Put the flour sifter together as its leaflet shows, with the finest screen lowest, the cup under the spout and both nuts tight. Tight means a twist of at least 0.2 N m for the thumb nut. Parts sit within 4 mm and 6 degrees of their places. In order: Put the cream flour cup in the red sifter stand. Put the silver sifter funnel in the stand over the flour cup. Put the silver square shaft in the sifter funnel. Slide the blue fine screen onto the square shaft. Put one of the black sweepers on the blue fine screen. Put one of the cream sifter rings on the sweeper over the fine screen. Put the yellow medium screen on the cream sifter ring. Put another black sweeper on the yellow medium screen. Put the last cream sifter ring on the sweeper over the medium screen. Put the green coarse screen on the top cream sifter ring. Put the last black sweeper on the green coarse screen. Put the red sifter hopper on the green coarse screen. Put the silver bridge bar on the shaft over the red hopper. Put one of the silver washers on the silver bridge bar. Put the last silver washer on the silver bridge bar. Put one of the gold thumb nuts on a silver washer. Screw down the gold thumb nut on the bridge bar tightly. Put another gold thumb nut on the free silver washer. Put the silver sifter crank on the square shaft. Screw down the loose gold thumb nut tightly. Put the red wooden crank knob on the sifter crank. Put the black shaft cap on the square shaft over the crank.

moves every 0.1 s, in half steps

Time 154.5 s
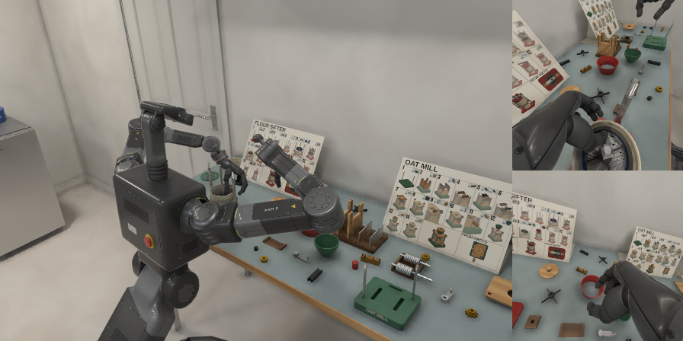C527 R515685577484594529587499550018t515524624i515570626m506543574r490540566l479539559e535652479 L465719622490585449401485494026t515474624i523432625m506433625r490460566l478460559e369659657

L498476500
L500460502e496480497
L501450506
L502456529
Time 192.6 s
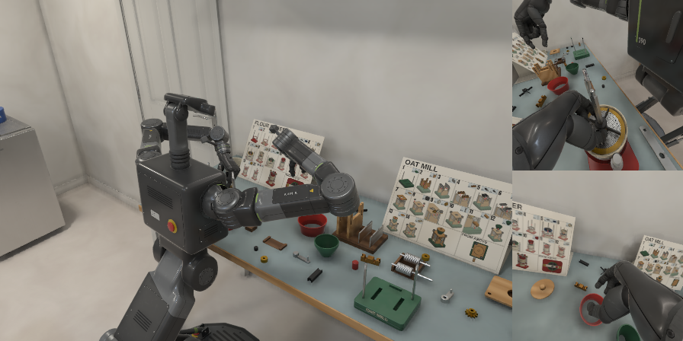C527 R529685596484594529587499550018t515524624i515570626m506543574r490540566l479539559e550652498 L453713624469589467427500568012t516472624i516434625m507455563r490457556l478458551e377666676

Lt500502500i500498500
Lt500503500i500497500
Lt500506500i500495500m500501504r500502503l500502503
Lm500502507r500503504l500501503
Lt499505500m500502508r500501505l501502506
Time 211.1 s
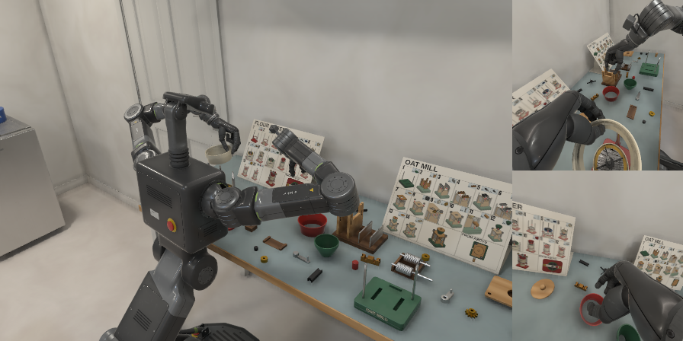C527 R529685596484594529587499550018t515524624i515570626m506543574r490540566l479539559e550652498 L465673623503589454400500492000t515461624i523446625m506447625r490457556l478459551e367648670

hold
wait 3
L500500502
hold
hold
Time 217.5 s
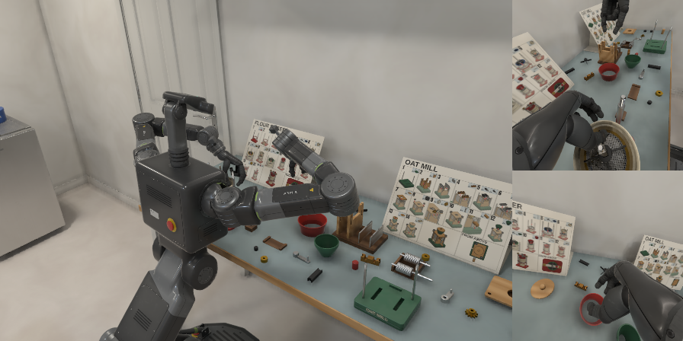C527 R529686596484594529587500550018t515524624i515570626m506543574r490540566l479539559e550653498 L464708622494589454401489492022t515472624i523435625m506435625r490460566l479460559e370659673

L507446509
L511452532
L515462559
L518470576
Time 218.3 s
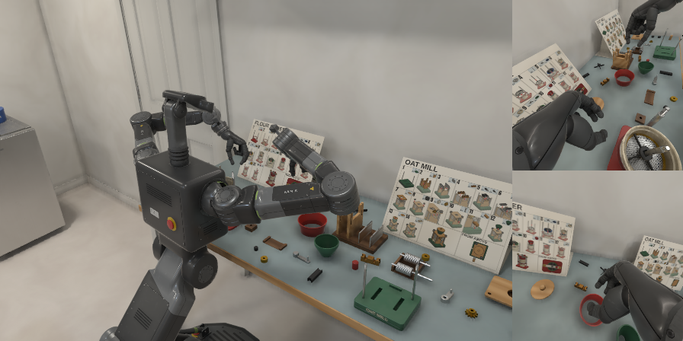C527 R529685597484594529587499550018t515524624i515570626m506543574r490540566l479539559e549651498 L468695646496589454401491491022t515472624i523435625m506435625r490460566l479460559e368658672

L467516578501490496500
L467512580501492494500
L465516578501492494500e462512486
L468514576501490494500
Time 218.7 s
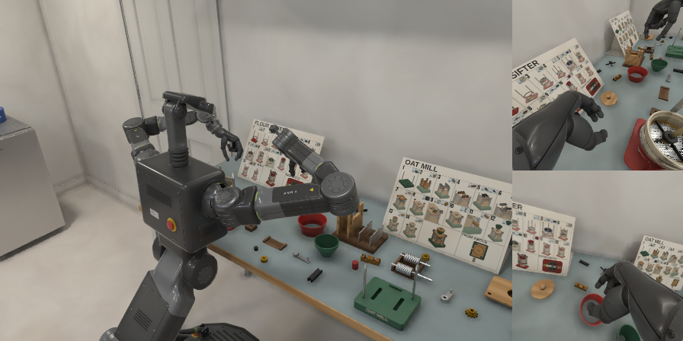C527 R529685596484594529587499550018t515524624i515570626m506543574r490540566l479539559e550652498 L461699662502589454401494485022t515472624i523435625m506435625r490460566l479460559e360663670

L468514576501490494500
L465516578501492496500
L465514578501492496500
L466516576501490496500
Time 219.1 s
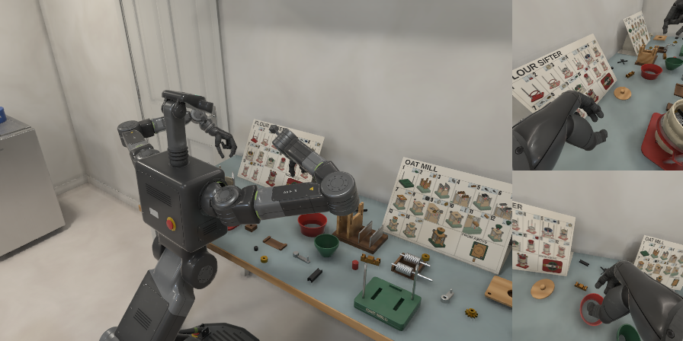C527 R529685596484594529587499550018t515524624i515570626m506543574r490540566l479539559e550652498 L454702679508589454402498478022t515472624i523435625m506435625r490460566l479460559e355665668

L462522571501490496500
L459526566502490498500
L457530564502490500500
L455532566500490500500
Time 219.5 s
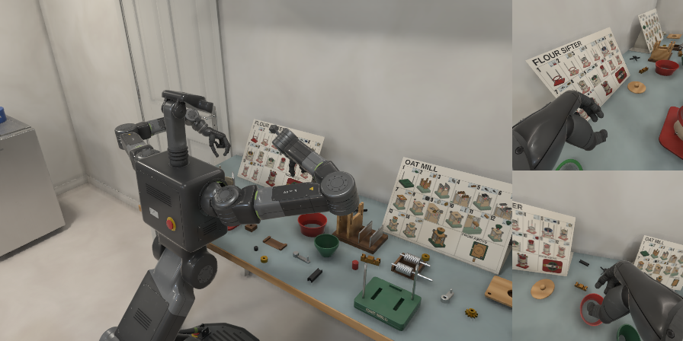C527 R529685596484594529587499550018t515524624i515570626m506543574r490540566l479539559e550652498 L446708693513589456404500471022t515472624i523435625m506435625r490460566l479460559e352667666

L455534566500492500500
L455534564500492500500
L458532562502490500500
L457532564502490500500
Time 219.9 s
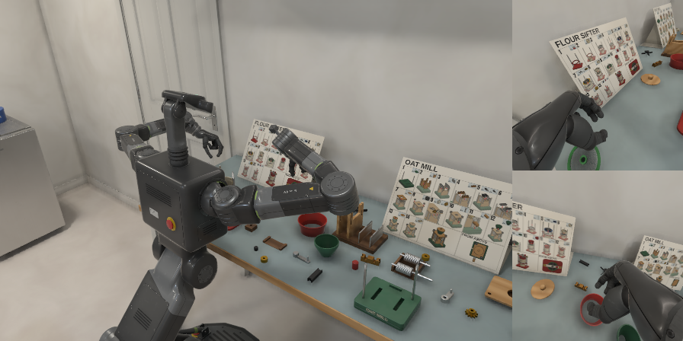C527 R529685597484594529587499550018t515524624i515570626m506543574r490540566l479539559e550652498 L436715707516589456406500465022t515472624i523435625m506435625r490460566l479460559e351669666

L458534562500492500500e513502508
L463540555500492500500
L471544544502494500500
L480546527
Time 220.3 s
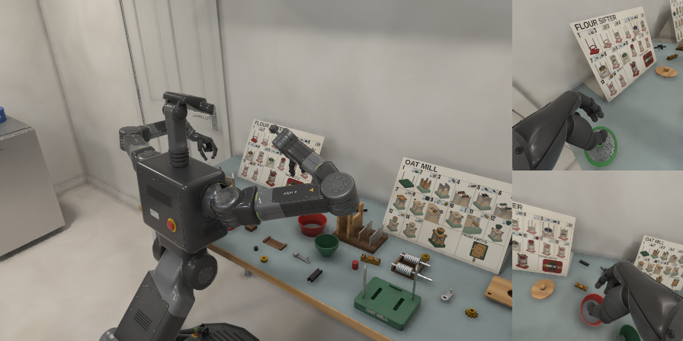C527 R529685597484594529587499550018t515524624i515570626m506543574r490540566l479539559e550652498 L428724719519588457408500460022t515472624i523435625m506435625r490460566l479460559e354671668

L488544514
L493532505
L498520502
L500508498
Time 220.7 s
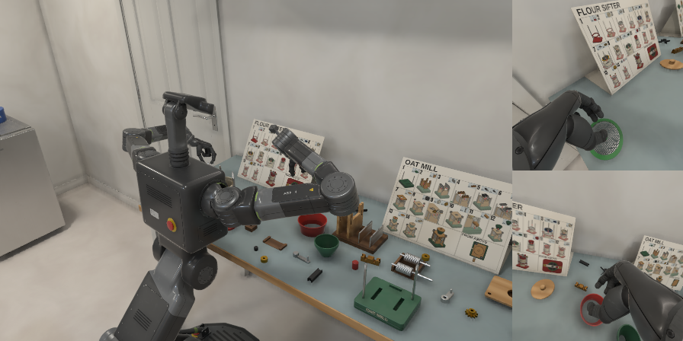C527 R529685597484594529587499550018t515524624i515570626m506543574r490540566l479539559e550652498 L426731721519589458408500460022t515472624i523435625m506435625r490460566l479460559e357673669

hold
L500496498500498500500
hold
hold
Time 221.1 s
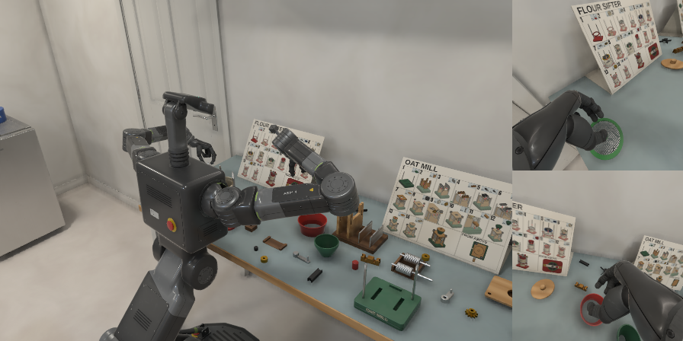C527 R529685597484594529587499550018t515524624i515570626m506543574r490540566l479539559e550652498 L426732721519589458409500459022t515472624i523435625m506435625r490460566l479460559e356673669

Lt500501500i501497500
Lt500509502i500488503m500507496
Lt500524502i497473502m499521476
Lt500534499i494467499m500522459
Lt500532497i494472496m500512462
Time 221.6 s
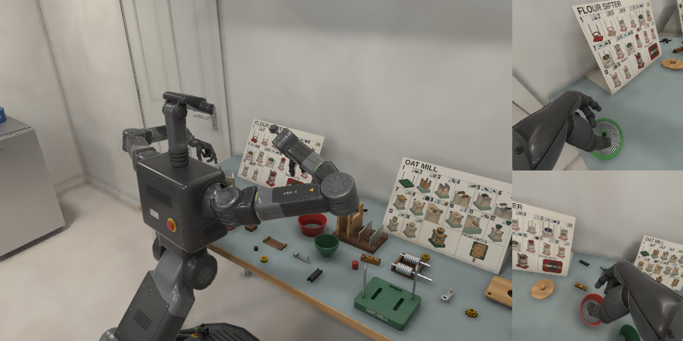C527 R529685597484594529587499550018t515524624i515570626m506543574r490540566l479539559e550652498 L426732721519589458409500459045t515492627i521410628m505455602r490460566l479460559e356673669

Li494484496m501501475
Lm501500488
Lm500500494
hold
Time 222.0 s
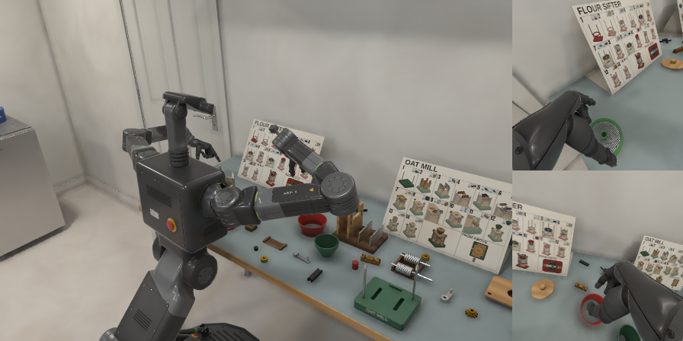C527 R529685597484594529587499550018t515524624i515570626m506543574r490540566l479539559e550652498 L426732721519589458409500459071t515512623i515395624m506457576r490460566l479460559e356673669

L500500498t500490501i500505501m500500499
L501504496t500484501i500511501
L501510496t500484501i500512501
L499514496t500487500i500509499
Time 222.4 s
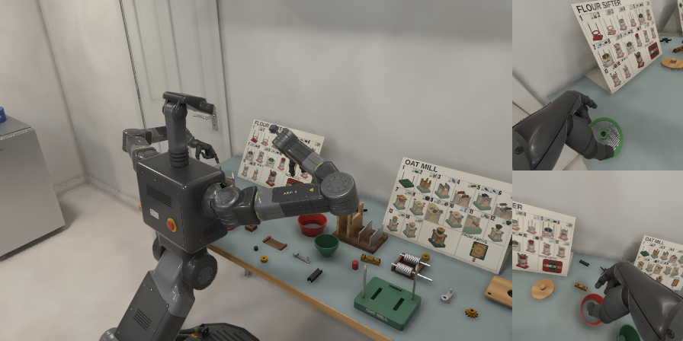C527 R529685597484594529587499550018t515524624i515570626m506543574r490540566l479539559e550652498 L426733721519589458409500459052t515498624i515406626m506457575r490460566l479460559e357673669

L498520498500500502500t500487500i500509499
L499524496t500485500i500512500
L499524496t500486500i500513500
L499520496t500491500i500513500
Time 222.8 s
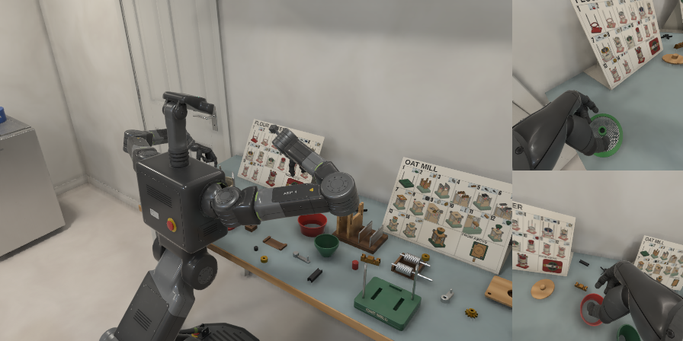C527 R529685597484594529587499550018t515524624i515570626m506543574r490540566l479539559e550652498 L426738721518589457409499459029t515482624i515419625m506457575r490460566l479460559e357675669

L498514498t500499500i500505500
L500506498t500499500i500504500
L500502498t500501500
Lt501494499i501507499m500500498r500500499l500500499
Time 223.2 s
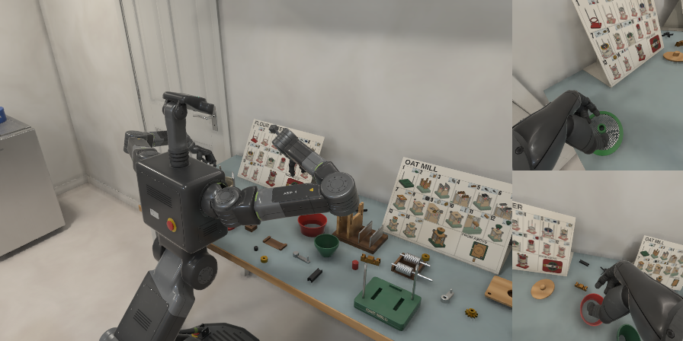C527 R529685597484594529587499550018t515524624i515570626m506543574r490540566l479539559e550652498 L426741721518589457409499459023t515479624i515426625m506457575r490460566l479460559e358676669

Lt500499500i500503500m500499500r499500500l500501500
Lt500495499i500505499m500500499
Lt499501501i499499501m500500501r500500501
Lt500496500i500503500r501500500
Lt500502501i500498501
L501496496t500502500i500499500
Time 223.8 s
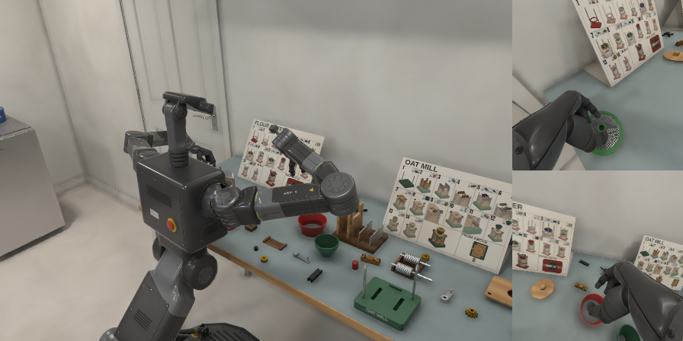C527 R529685597484594529587499550018t515524624i515570626m506543574r490540566l479539559e550652498 L426741721518589457409499459016t515475624i515431625m506457574r491460566l478461559e358676669

Lr499500500
hold
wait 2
L500500498
L500502498
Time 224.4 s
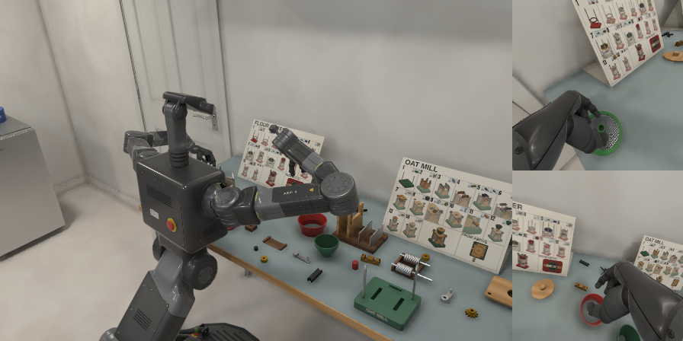C527 R529685597484594529587499550018t515524624i515570626m506543574r490540566l479539559e550652498 L426741720518589457409499459020t515478624i515429625m506457574r490460566l478461559e358676669

L500508498
L502512498
L502514498
L502514498
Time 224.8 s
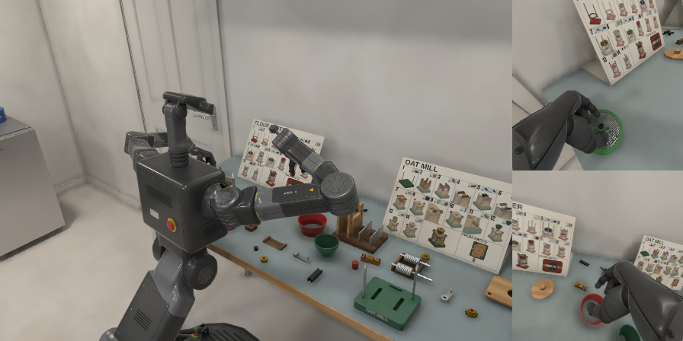C527 R529685597484594529587499550018t515524624i515570626m506543574r490540566l479539559e550652498 L426744720518589457409499459020t515478624i515429625m506457574r490460566l478461559e358677669

L502512500500500498500
L502510500
L500508498
L500502498500500500500
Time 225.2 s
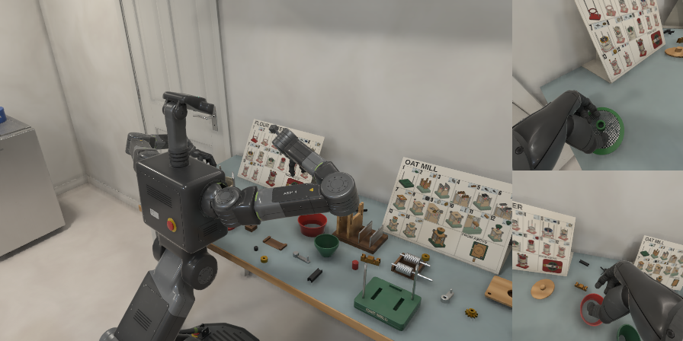C527 R529685597484594529587499550018t515524624i515570626m506543574r490540566l479539559e550652498 L426746721519588457409500459020t515478624i515429625m506457574r490460566l478461559e359678670

L500500498
L500500498
hold
hold
Lt500495500i500505500
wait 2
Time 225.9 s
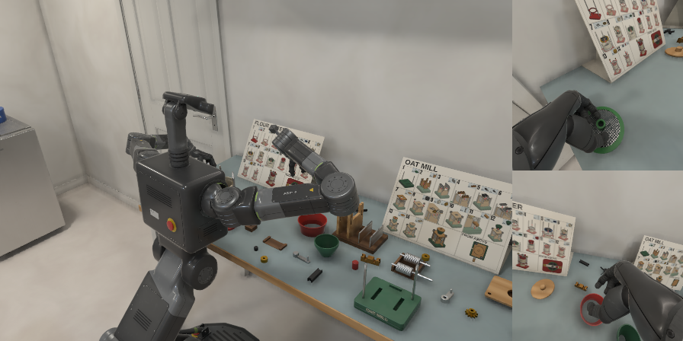C527 R529685596484594529587499550018t515524624i515570626m506543574r490540566l479539559e550652498 L426746721519588457409500459016t516475624i516432625m506457574r490460566l478461559e360678670

Lt499495500i500505500
Li500505500
Lt499496500i500503500
Lt499495500i500499500
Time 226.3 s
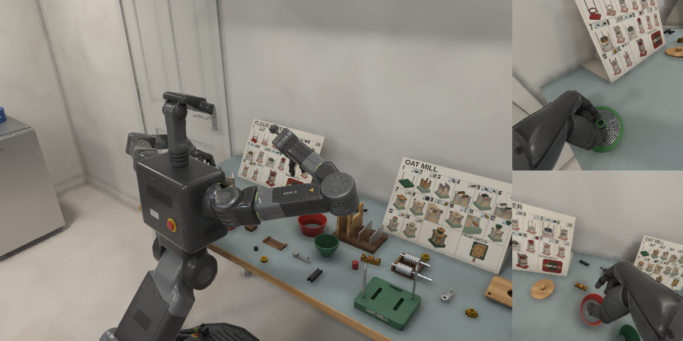C527 R529685596484594529587499550018t515524624i515570626m506543574r490540566l479539559e550652498 L426746721519588457409500459010t516471625i515435626m506457574r490460566l478461559e360678670

Lt499495500
Lt499495500
Lt499495500
Lt499495500
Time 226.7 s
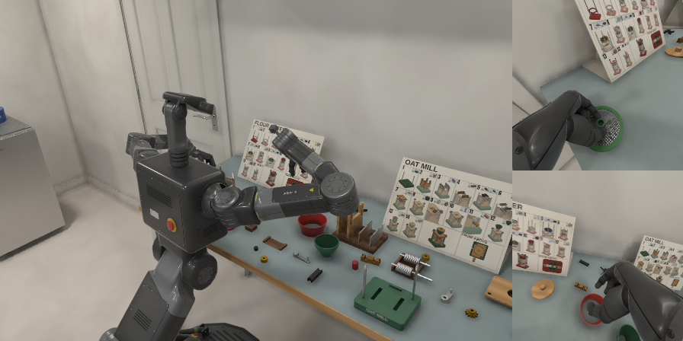C527 R529685596484594529587499550018t515524624i515570626m506543574r490540566l479539559e550652498 L426746721519588457409500459006t516466625i516433626m506457574r490460566l478461559e360678670

L500498498t499495500
L500488498t499498499i500504499
L500476498t499494498i500509498m500500498r500499499l501499499e494484499
L500458498t500491496i501513496m500500497r500500497l501499497
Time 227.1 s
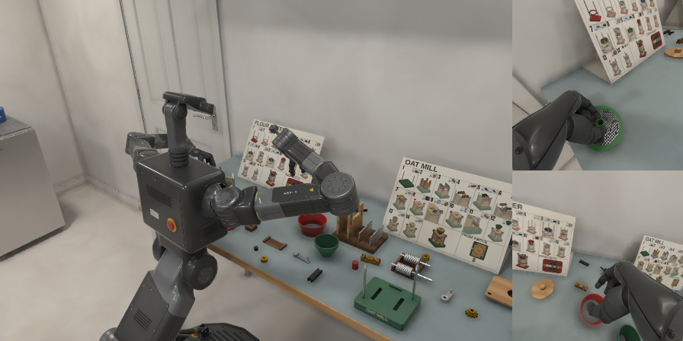C527 R529685597484594529587499550018t515524624i515570626m506543574r490540566l479539559e550652498 L426745721519588457409500459004t515464625i515434626m506457574r490460566l479461559e359677670

L501446496t501494498i501507498m500500497
L506438487500504500500t501495498i501505499m500500497r500500497
L512436474500510500500m500500497r500500497l500500498
L519440458500514500500m500500497
